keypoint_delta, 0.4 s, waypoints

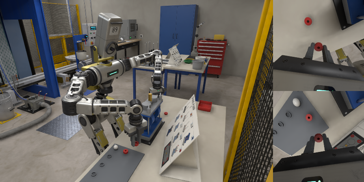R -9 589 717, 0 100 1, 80 0 60, 28. L 150 602 1214, 0 100 1, -93 0 -35, 27. Base. Camera 696, 0 39 92, 100 1 0

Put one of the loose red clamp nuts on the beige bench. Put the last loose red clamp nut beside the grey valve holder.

R504575502522501518480501481 L501569500525499514477499484 B500500500
